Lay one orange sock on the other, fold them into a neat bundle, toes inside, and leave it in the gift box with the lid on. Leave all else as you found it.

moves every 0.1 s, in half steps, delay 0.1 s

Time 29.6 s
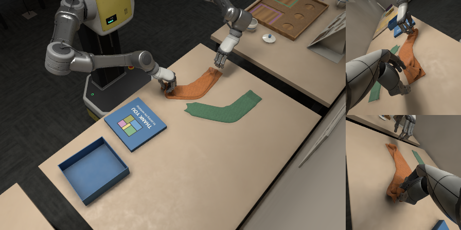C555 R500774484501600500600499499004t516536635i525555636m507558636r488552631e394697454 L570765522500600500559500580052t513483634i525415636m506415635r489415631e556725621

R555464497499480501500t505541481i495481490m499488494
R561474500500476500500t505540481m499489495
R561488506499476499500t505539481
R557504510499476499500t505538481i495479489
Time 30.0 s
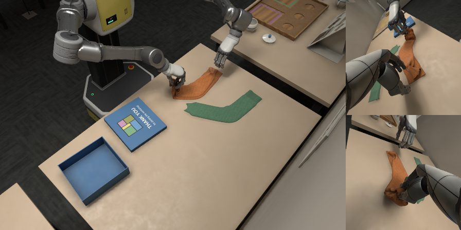C555 R511767484499600501599500513000t517540635i525555636m507556635r488551631e405686459 L570765522500600500559500580052t513483634i525415636m506415635r489415631e556726621

R550518515499478499500t505538481
R543524513500480500500t505537481
R533528512500484500500t505537482
R523528508499488499500t505537482
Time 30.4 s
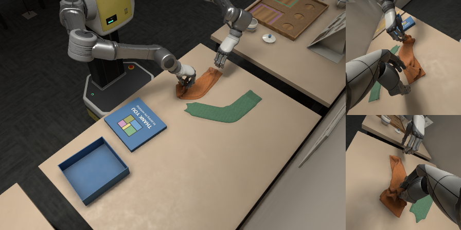C555 R523770486499600500595501530000t517541634i526555636m506556635r488551631e417689462 L570765522500600500560500580052t513483634i525415636m506415635r489415631e556726621

R511522505499492499500t505537482
R503510503t505537482i494478490
Rt505537482m499488494
Rt505537481
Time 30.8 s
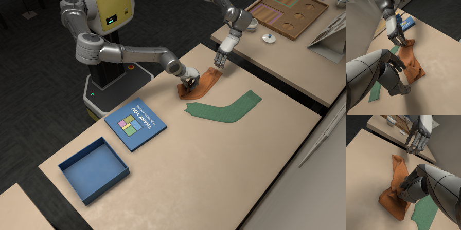C555 R526775487499600500593500536000t517541634i526556636m506556635r488551631e422693463 L570765522500600500560500580052t513483634i525415636m506415635r489415631e556725621

Rt505538481i494478489
Rt505538481
R499498501501500499500t504535483i495480491m500490495r500501500
R496496502503500494500t501517493i498497498m501502499r500509501
R494496500503500491500t498491499i500516500m501516500r500521501
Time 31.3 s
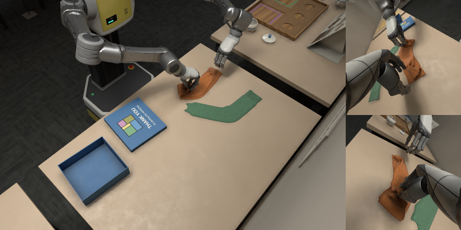C555 R526775487500600500593500536000t517541634i525556636m505556635r488552631e422693463 L570765522500600500559500580052t513483634i525415636m506415635r489415631e556726621

R494496500504500490500t496477500i500524500m501522500r500524500
R496496502504500490500t496474501i500522499m500518500r500522499e491508495
R496494502504500490500t498485500i500514499m500513500
R496494502504500490500t499496500i500505499m500506500
